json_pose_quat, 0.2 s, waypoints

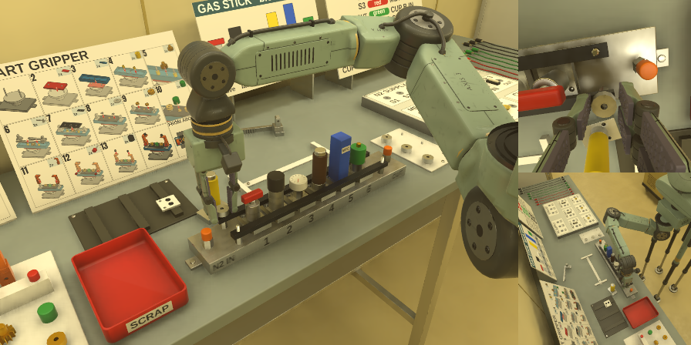R 620 187 76, 0 0 -100, 17 98 0, 28. Base. Camera 96 460 526, 69 -47 -55, -58 -81 -4
{"arm": {"position": [0.620, 0.187, 0.076], "rotation": [0.001, -0.087, -0.996, 0.001], "gripper": 0.028}, "base": [0.000, 0.000, 0.000]}

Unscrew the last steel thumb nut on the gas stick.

{"arm": {"position": [0.620, 0.187, 0.077], "rotation": [0.001, -0.336, -0.942, 0.000]}}
